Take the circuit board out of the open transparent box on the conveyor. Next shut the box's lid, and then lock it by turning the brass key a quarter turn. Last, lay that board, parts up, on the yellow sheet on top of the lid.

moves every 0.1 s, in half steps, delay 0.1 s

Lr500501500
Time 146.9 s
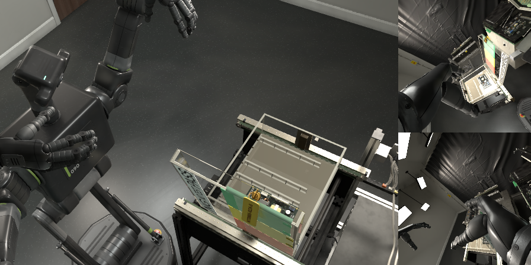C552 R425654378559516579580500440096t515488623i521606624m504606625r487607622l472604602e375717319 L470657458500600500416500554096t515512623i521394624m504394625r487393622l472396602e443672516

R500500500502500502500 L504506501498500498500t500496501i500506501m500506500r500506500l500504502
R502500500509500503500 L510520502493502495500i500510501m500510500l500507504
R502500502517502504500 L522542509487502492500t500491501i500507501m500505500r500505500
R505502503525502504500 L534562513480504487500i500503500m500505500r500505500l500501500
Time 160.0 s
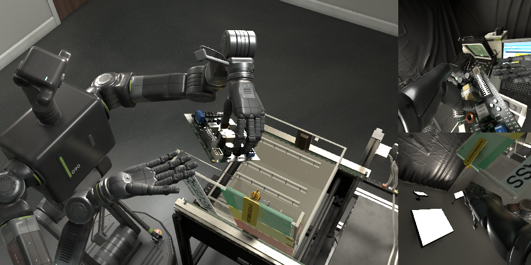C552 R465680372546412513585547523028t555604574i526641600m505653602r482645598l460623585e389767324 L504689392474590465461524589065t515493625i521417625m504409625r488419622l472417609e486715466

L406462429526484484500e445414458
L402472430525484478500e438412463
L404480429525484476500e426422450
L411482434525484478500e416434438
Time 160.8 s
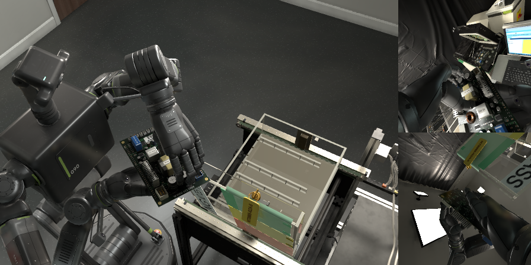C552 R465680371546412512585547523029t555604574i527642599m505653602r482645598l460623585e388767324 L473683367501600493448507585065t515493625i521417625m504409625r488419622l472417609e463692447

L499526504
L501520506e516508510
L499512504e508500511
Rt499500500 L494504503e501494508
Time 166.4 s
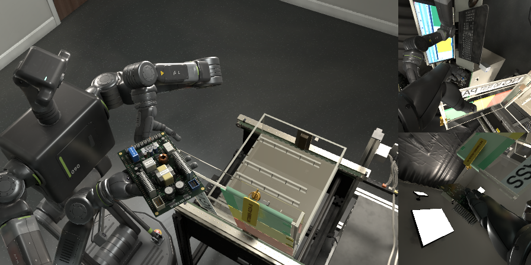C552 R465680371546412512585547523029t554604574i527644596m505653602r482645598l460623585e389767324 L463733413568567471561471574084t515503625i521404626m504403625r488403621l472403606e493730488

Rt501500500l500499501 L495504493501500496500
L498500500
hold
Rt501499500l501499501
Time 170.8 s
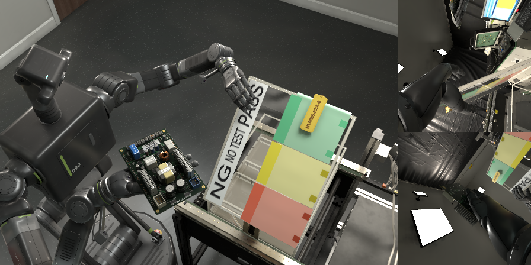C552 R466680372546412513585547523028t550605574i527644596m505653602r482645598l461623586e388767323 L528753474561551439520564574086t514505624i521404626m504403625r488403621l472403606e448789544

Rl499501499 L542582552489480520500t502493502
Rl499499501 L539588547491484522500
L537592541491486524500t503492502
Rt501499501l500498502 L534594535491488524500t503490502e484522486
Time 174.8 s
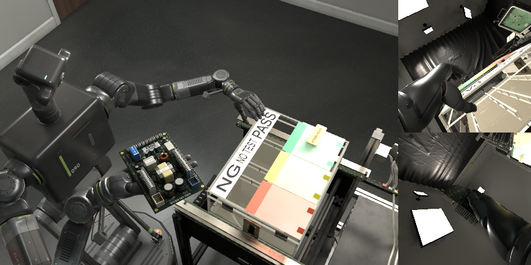C552 R465680372546412513585547523029t552605574i527644596m505653602r482645597l460627580e388767324 L535808505545559433467581549084t515502625i521404626m504403625r488403621l472403606e434805536

Rl500498502
Rt500500499 L496492499
Rl500498502 L494480499
R497498496502500500500 L494464503502500502500
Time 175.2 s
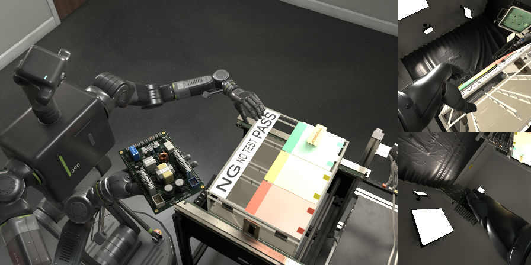C552 R465680372546412513585547523029t553604574i527644596m505653602r482645597l460624584e388767324 L535808505545559433467581549084t515502625i521404626m504403625r488403621l472403606e433804536

Rt501500500l500499500 L497448509504498501500
R498498498502500500500t502499501 L516442514509492503500
R498498498502500502500t501500501 L539444516513488506500
R499498496504500501500 L567454516518482509500
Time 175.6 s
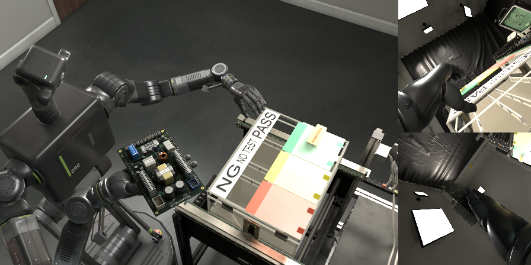C552 R465680372546412512585547523029t554604574i527644596m505653602r482645597l460621587e389767324 L537798507546562437464578551084t515502625i521404626m504403625r488403621l472403606e435799541

R499498496504500501500t499500500l499501497 L588464517522478513500e560434534
R501498496504500501500t496501500l499502496 L601476513524476513500e569426528
R499498496504500501500l499502496 L604486507526476512500
Rt499500500l499503494 L607498500526474512500
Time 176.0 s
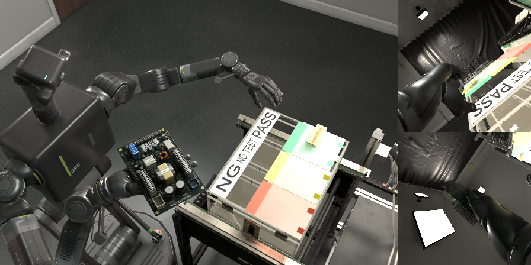C552 R466680372547412509584548525029t552605574i527644596m505653602r482645597l460621587e390768325 L554793511548574453450567556084t515502625i521404626m504403625r488403621l472403606e448786547

R497498496504500499500t499500500l499503494 L609504496526474512500
R497498496l499504493 L603510497524474513500
R497498496504500501500t501500500l499504493 L595510498522476511500
Rt501500500l499504493 L575506499519482507500
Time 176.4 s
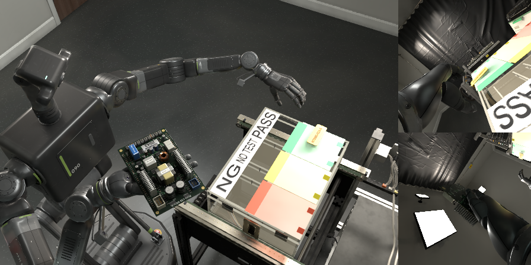C552 R466680371547412508584547526029t550605574i527644596m505653602r482645597l460624584e390768325 L576795511546585474435552556084t515502625i521404626m504403625r488403621l472403606e465774541

Rl499504492 L552502496513488506500
Rt499500500l499504492 L526500496509492503500
Rl500502495 L508498497
Rl500499502
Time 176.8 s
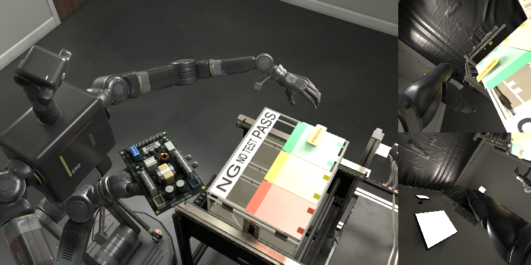C552 R466680371548412507584548526028t551605574i527644596m505653602r482646597l459628579e390768325 L585796512544589485429544555084t515502625i521404626m504403625r488403621l472403606e471771535

Rl501497504
Rt501500500r501499501
hold
Rr500499501l500497503
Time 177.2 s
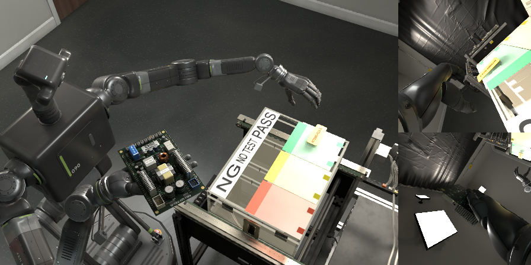C552 R466680371548412507584548526029t551605574i527644596m505653602r482645597l460625582e390768325 L585796512544588485429545555084t515502625i521404626m504403625r488403621l472403606e471771535

hold
hold
Rl501498503
Rl501499502
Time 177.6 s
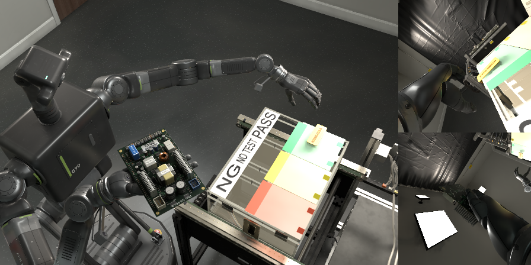C552 R466680371548412507584548526029t552605574i527644596m505653602r482644598l460623584e390768325 L585796512544588485429545555084t515502625i521404626m504403625r488403621l472403606e471771535

R496500501 L498500498
R498510498l501499502e531542530 L498512498e502524490
R498528498e553582555 L498528498e504552483
R500546498l500499501e561604568 L498548500e505572479
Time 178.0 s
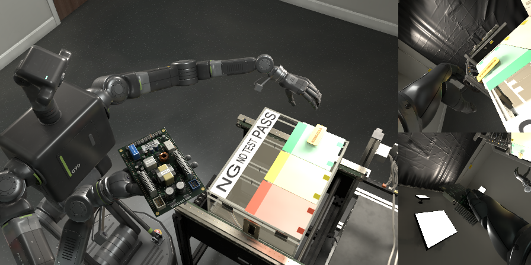C552 R466682371548412507584548526029t552605574i527644596m505653602r482644598l460623585e395776330 L585798512545588485429545555084t515502625i521404626m504403625r488403621l472403606e472776534

R498552500t499500500l500496504e552598563 L498552500e505572479
R496550499l500499501e545586556 L496550501e503568481
R494540499l500501498e541570546 L496538499e504562485
R494522499l500503496e542546536 L496520499e507548491
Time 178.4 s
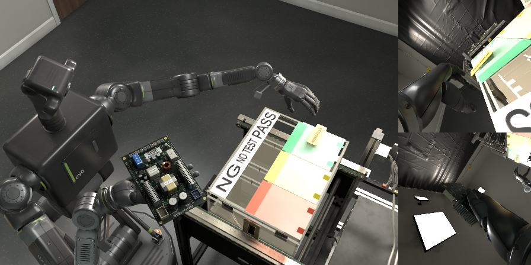C552 R466693371548413507584548526029t551605574i527644596m505653602r482644598l461619590e403794341 L585809512544588485429545555084t515502625i521404626m504403625r488403621l472403606e472790530

Rt501500500l499502496e532522527 Le505526493
Rl499502496
Rl499503495
Rl499502495
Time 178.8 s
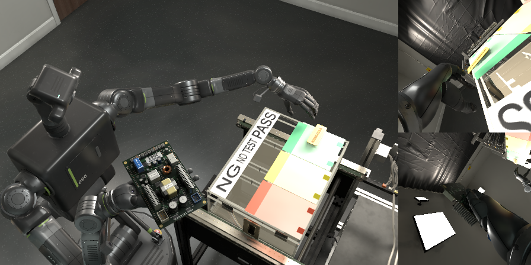C552 R466694371548412507584548526029t552605574i527644596m505653602r482644598l461620588e407796344 L586811512545588485429545555084t515502625i521404626m504403625r488403621l472403606e473793530

Rt499500500l500502495
Rl500501496
Rl500502496
Rl500500499
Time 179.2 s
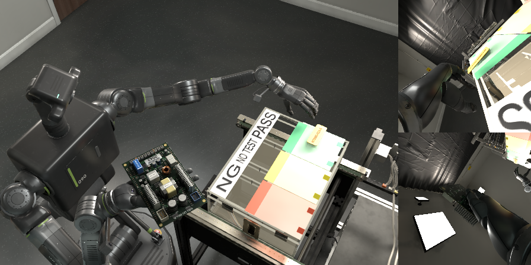C552 R466695371548412507584548526028t551605574i527644596m505653602r482644598l460623582e407796344 L585811512544588485429545555084t515502625i521404626m504403625r488403621l472403606e473793529

Rt501500500l500500501
Rl500499502
Rl500499502
Rt499500500r500501500l500499502
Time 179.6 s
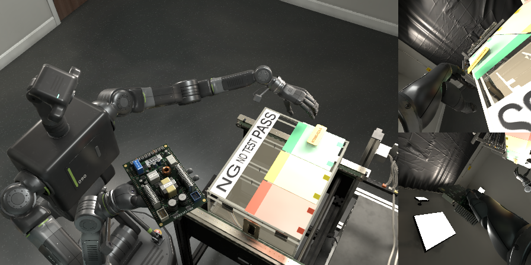C552 R466695371548412507584548526029t552605574i527644596m505653602r482645598l460624582e407796344 L585811512544588485429545555084t515502625i521404626m504403625r488403621l472403606e473793529

Rl500499502
Rl500499502 L498502498
Rl500499502 L501518496
Rt501500500r500500499l500499502 L506534489
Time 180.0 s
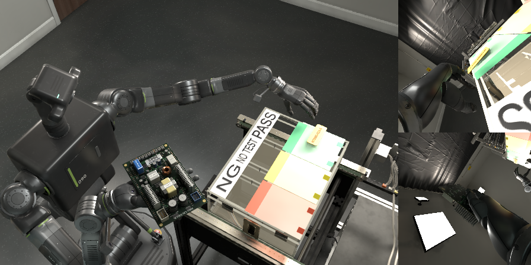C552 R466695371548412507584548526028t551605574i527644596m505653602r482646597l460624583e407796344 L585811512544588485429545555084t515502625i521404626m504403625r488403621l472403606e473793529

Rt502499500r500499500l500500501 L513538482
Rt501500500l500499502 L519528479
L523514476
Rt501500501l500498502 L523504478
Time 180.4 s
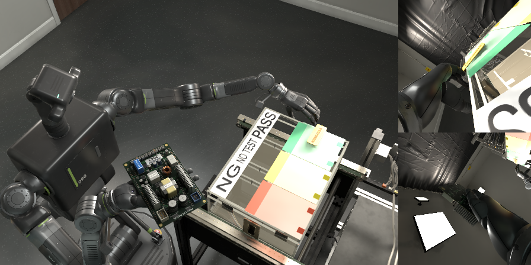C552 R466695371548412507584548526029t552605574i527644596m505653602r482644597l460624584e407796344 L589819508544588485429545555083t515502625i521404626m504403625r488403621l472403606e476794523

Rt500500501l501496504 L517498481
Rt499500500l501497503 L514496486
Rl500499500 L512498488
Rt498501500l500501498 L513500490
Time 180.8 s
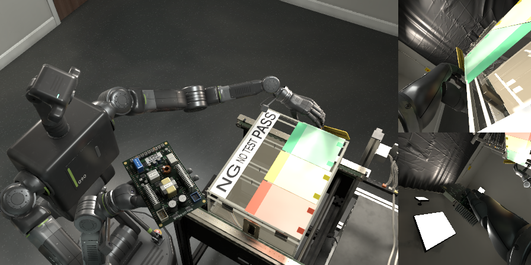C552 R466694371548412507584548526029t552605575i527644596m505653602r482644597l461621587e407796344 L593819505545588485429545555082t515502625i521406626m504403625r488403621l472403606e480792519

Rt498501500 L511504490i500496499
Rl500499501 L507510493
Rt500499500l500499501 L503514495i500495499
Rt501499500 L500514498
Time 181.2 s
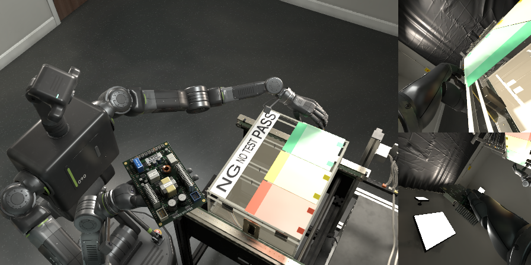C552 R466695371548412507584548526028t550606574i527644596m505653602r482644597l460622585e407796344 L595820504545588485429545555084t515502625i521403625m504403625r488403621l472403606e482790516

Rt501500500 L498508498i501499500
Rt500501500 L498506498
Rt498501500
Rt500500499l500500501 L497500496i501502501
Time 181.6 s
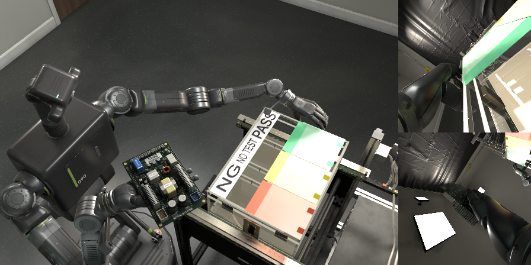C552 R466695371548412507584548526028t551605574i527644596m505653602r482644597l460622585e407796344 L595821504545588485429546554085t515502625i521401625m504403625r488403621l472403606e482790515

Rt499500500 L497492496500500502500i501503501
Rt503499500 L498480498
Rt501500500l500500501 L499468504i501504501
R494496499t501500500 L496452513
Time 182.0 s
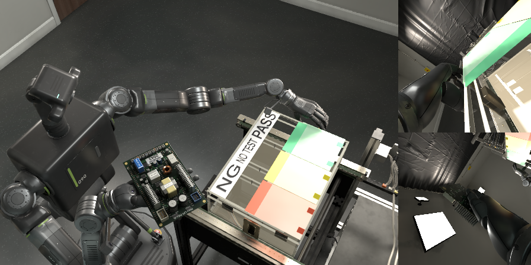C552 R466695371548412507584548526028t551605574i527644596m505653602r482644597l460623585e407796344 L596820503544588485429545554084t515502625i522403625m504403625r488403621l472403606e482789516

Rt501499500l500500499 L491434522502502498500i499501500
Rt502499500l500499500 L488422526505506491500i499499500
Rl500500499 L483420525509514480500
Rt499500500l500500501 L483424523512520474500
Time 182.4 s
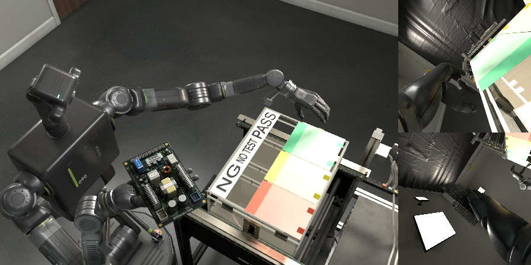C552 R466694371548412507584548526029t552605574i527644596m505653602r482644597l460623585e407796344 L595807508547587486432546557083t515502625i521404626m504403625r488403621l472403606e481787521

Rl499500500 L481424523514522470500
Rl500499502 L483424521514522470500
Rt498501500l500497503 L481426521516524469500
Rl499500500 L483426521516524469500
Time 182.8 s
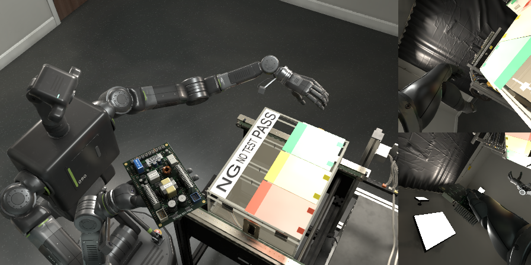C552 R466694371548412507584548526028t551605574i527644596m505653602r482644597l460623586e407796344 L592792512562577485452552571084t515502625i521404626m504403625r488403621l472403606e480785525

L483426523513524468500
Rl500499500 L483426523514522470500
Rl501498502 L483426523514524470500
L483430521514522470500
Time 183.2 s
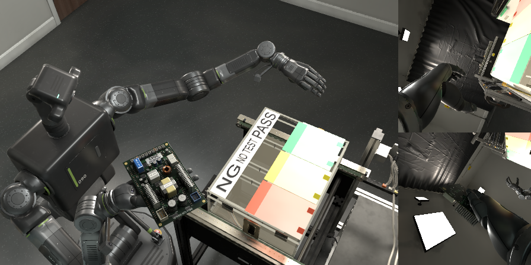C552 R466695371548412507584548526028t550606574i527644596m505653602r482644597l460623586e407796344 L590778517575564482476552582084t515502625i521404626m504403625r488403621l472403606e481779527

Rt501499500l500500499 L485436518512520472500
L486450514511516478500
L491470507
Rt500500501l500501499
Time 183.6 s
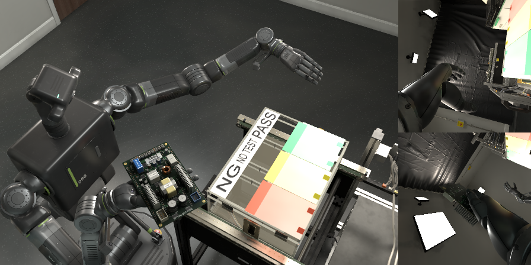C552 R466694371548412507584548526028t550605574i527644596m505653602r482644597l460623584e407796344 L588766520582552476496547588084t515502625i521404626m504403625r488403621l472403606e482772527

Rl500502498
Rt499501500
Rl500501500
Rt500500499r500499501l500499502
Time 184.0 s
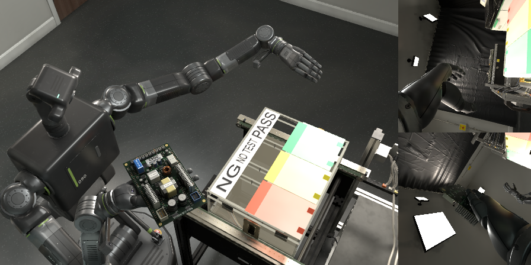C552 R466695371548412507584548526028t550606575i527644596m505653602r482645597l460625582e407796344 L588766520582552476496547588084t515502625i521404626m504403625r488403621l472403606e482772527

Rt502499500l500498503 L494496499
Rt502499500r500499502l500496504 L494494501
Rt502499500r500501500l500497503
hold
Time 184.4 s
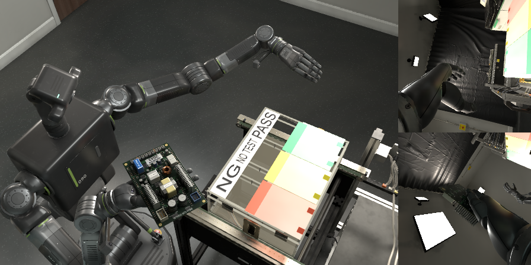C552 R466695371548412507584548526028t551605574i527644596m505653602r482644598l460623585e407796344 L588766520582552476496547588084t515502625i521404626m504403625r488403621l472403606e482772528

Rl500499502
Rl500499502
Rl500499501
Rl500500499
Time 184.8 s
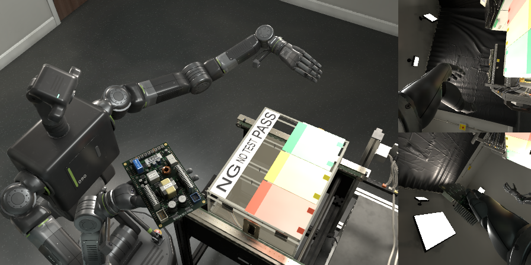C552 R466694371548412507584548526029t552605574i527644596m505653602r482645597l460622586e407796344 L588766520582552476496547588084t515502625i521404626m504403625r488403621l472403606e482772528

Rl500501498
Rl500500499
Rl500499501
Rl500498502
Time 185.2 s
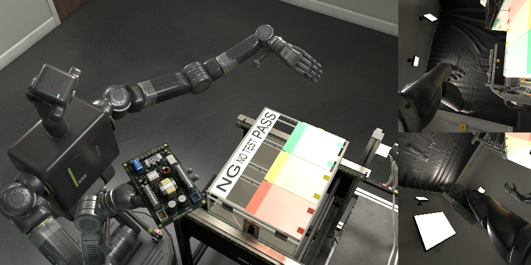C552 R466695371548412507584548526029t552605574i527644596m505653602r482645597l460623585e407796344 L588766520582552476496547588084t515502625i521404626m504403625r488403621l472403606e482772528

Rl500500501 Lt500503500i500496499m500499500
Rl500499501 Lt500513497i500486494m500491497r500495499l500499499
Lt500524491i500475487m500484494r500485495l500493496
Lt502528484i500474485m500475488r500478491l499483489
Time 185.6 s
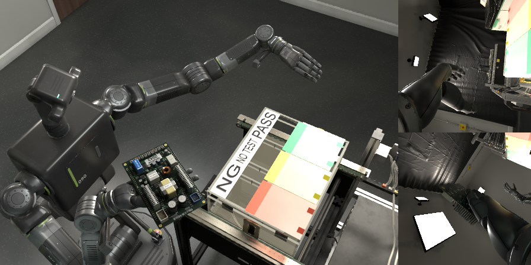C552 R466695371548412507584548526029t552605574i527644596m505653602r482645597l460622585e407796344 L588766520582552476496547588096t515509623i521396623m504399624r488401621l472403606e482772528

Lt500522486i500483489m500475486r500472485l497475481
Lt497511490i500489492l497477480
Lt499506495m500491494r500488492
Lt500502496
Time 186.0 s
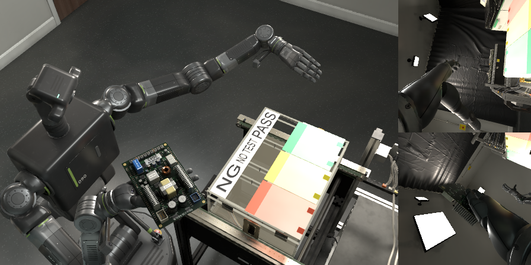C552 R466695371548412507584548526029t552605574i527644596m505653602r482645597l460622585e407796344 L588766520582552476496547588096t514535608i521372609m504372610r488372607l470378588e482772528

L495496497t501498501i500501501m500502501r500502502l501503503
L490492489500504500500t500492506i500508507m500508507r500508507l502507508
R498496500e497494490 L483484480500506502500t500490509m500506506r500506505l501504505
R498496502498500498500l500500501e491492483 L468470462499512504500t500494505i500503502m500501501r500505504l501502503
